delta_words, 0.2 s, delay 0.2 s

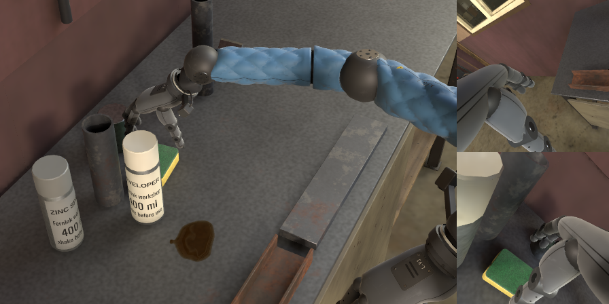R -154 997 1107, 0 100 0, -95 0 30, 92, tips 17 -8 124, 29 101 125, 6 101 125, -17 101 121. L 182 758 499, 0 100 0, 96 0 29, 96, tips 17 13 122, 29 -106 124, 6 -107 125, -18 -107 121. Camera 1097, 0 69 73, 100 0 0

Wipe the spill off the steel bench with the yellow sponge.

R left 1 down 52 near 2 tipnear 1 cw 1 open 1t500500500i500500500m500500500r500500500 L tipaway 0
